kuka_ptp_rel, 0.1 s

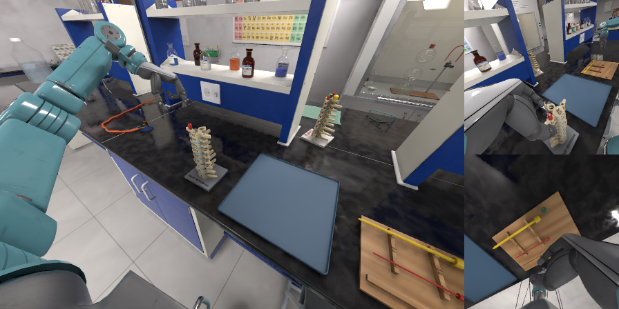R joints 113 64 -122 54 136 -100 77, 445 -442 195, -11 94 -32, -15 -33 -93, 12, tips 15 28 124, 15 66 126, 6 43 74. L joints 96 59 -59 57 115 -98 -19, 501 398 327, -27 -38 -88, -82 57 0, 29, tips 15 -16 125, 15 -77 126, 7 -43 74. Torso joints 359. Base. Head 23 40. Camera 129 34 526, 71 30 -64, 40 -92 0

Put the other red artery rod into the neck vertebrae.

R: PTP_REL {A1 -0.57, A2 -0.28, A3 -1.12, A4 -0.11, A5 0.31, A6 -0.88, A7 8.54}
L: GRIP(28.9)
